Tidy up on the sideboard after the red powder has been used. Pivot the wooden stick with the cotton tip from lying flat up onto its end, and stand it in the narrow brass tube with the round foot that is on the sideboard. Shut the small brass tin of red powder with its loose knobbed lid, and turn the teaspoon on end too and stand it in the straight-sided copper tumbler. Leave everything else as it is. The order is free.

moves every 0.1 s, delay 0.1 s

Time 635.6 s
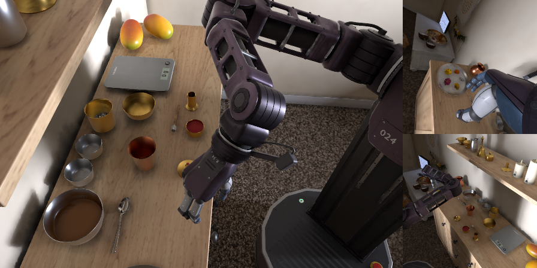C551 R507628318500600501420501439047t513509605i520568605m505569605r491534555l482533550e519584403

R493514540500504500500t500503500i500499500m500497500r501500500l501500500
R492515540501505500500t500509499i500495500m500494499r500500499l500500499
R492518540501505500500t500498500i500501500m500499500r500500501l500500501
R492519540501505500500i500501500
R492520540500505500500
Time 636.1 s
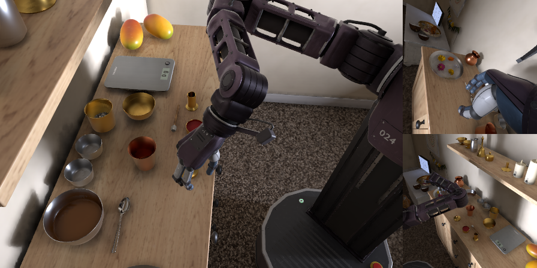C551 R503636338500600501416501445037t513515604i520565605m505565605r492534555l482533550e522593422

R491522538500505500500
R491522536500505500500
R493523533501505500500
R495522529501505500500
R496522527501505500500
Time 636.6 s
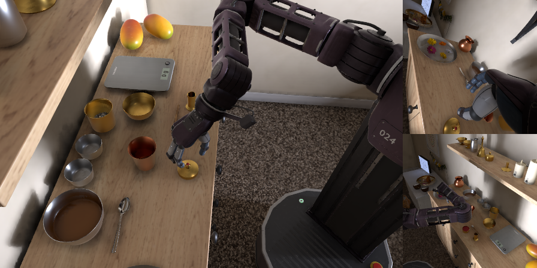C551 R499647357501600501412501453041t513513604i520566605m505566605r492534556l482533550e530602437

R496521523500505500500
R497521519500505500500
R497519515500505500500
R498518512500505501500
R499516508500504501500
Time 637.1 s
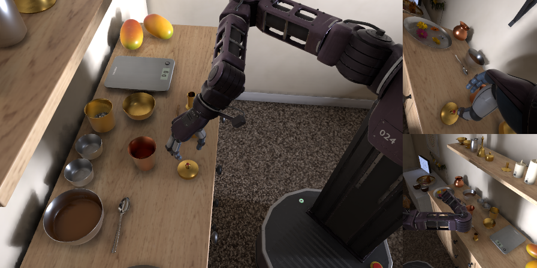C551 R497658367501600501408501461041t513512604i520566605m505566605r492534556l482533550e535606443

R500514505501503500500
R500512503501503500500
R500510501500503500500
R501507500
R501504499500501500500
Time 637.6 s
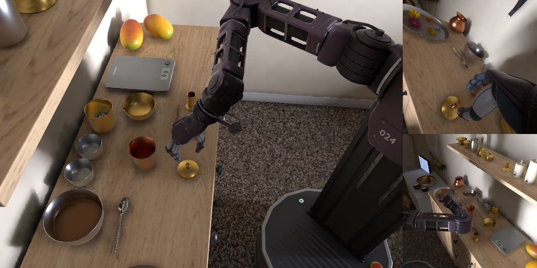C551 R497664369501600501406501466041t513512604i520566605m505566605r492534556l482533550e535607443

R501502499
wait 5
R501499499
hold
hold
R501500499t500501500i500499500m500499500
R501502500t500505500i500495500m500496500
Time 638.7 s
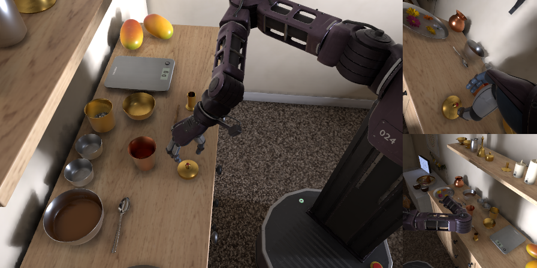C551 R497665369500600501406501466041t513513604i520566605m505566605r492534556l482533550e534607443

R501504500
R500508501i500495500m500496500
R500510501t500499500i500500501m500500501
R500512501t500508499i500496500m500496500r500500499l500500499
R500513501t500502500i500498500m500498500
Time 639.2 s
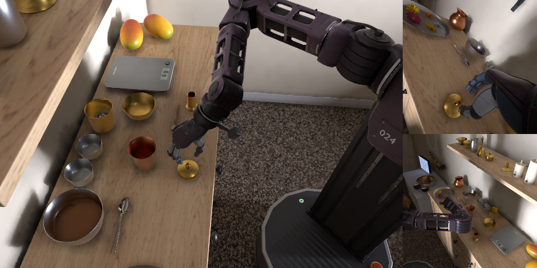C551 R497669370501600501406501466032t513517604i520561606m505562605r492534556l482533550e534608442

R501515501t501509499i500494499m500495499
R501515501t500498501i500499500m500499500
R500515501t500498501i500501500l500500501
R499513500
R500511500m500501500
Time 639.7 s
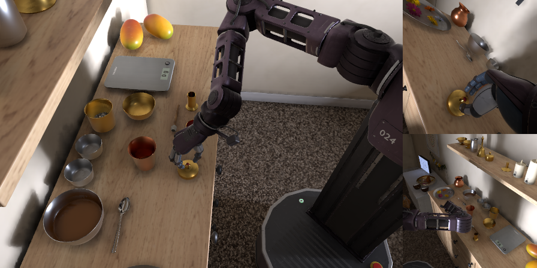C551 R496677371501600501406501466027t513519605i520559605m505559605r492534555l482533550e533609441

R500508499
R501506500
R501503500
R500501500
R500500499
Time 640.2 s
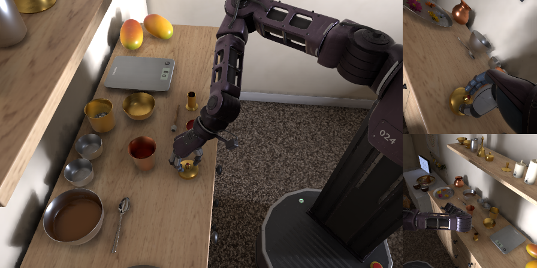C551 R496679371500600501406501466028t513519605i520560605m505559605r492534555l482533550e532609440

hold
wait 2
Rt500506500i500495500m500495500
R500499499
Rt500506500i500495500
Rt500506500i500495500m500495500
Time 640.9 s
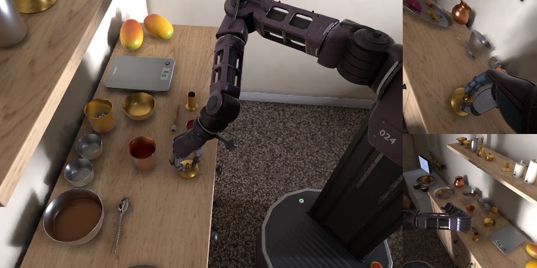C551 R496679370501600501406501466018t513524605i520555605m505555605r492534555l482533550e532609440

Rt500505500i500495500m500496500
Rt500505500i500495500m500495500
Rt500506500i500495500m500495500
Rt500503500i500495500m500495500
Rt500501499i500494500m500501500
